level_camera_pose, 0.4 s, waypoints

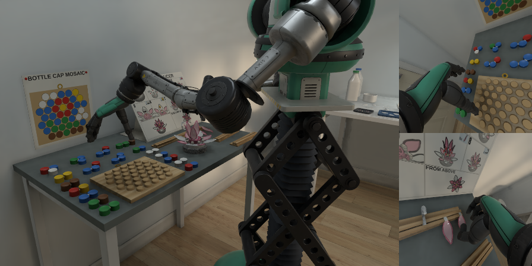R 16 417 1415, 2 100 -2, -11 2 99, 17, tips 17 25 107, 17 69 108, 6 43 74, -9 40 65, -21 39 60. L -270 311 868, 0 100 0, 100 0 0, 96, tips 15 12 123, 21 -106 124, 4 -106 125, -13 -107 122, -28 -104 102. Base. Camera 476, 0 32 95, 100 -1 0
R504604604502600498489502599017t500500500i500500500m500500500r500500500l500500500 L433578467500600500600500500096t500500500i500500500m500500500r500500500l500500500 B500500500

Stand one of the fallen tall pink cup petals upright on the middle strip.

R505603601515599508443502582017r500499499
